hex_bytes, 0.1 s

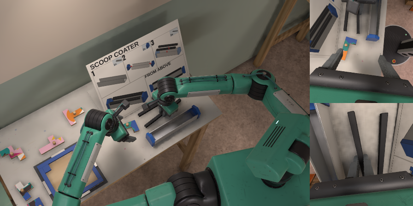R 126 1482 712, 0 100 0, -65 0 76, 11. L -25 1354 579, 42 87 26, 52 0 -85, 90. Base. Camera 1498, 5 89 45, 100 -6 0

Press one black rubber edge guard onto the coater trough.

8017FF785800800800FFF8008008008008008002F9800800800
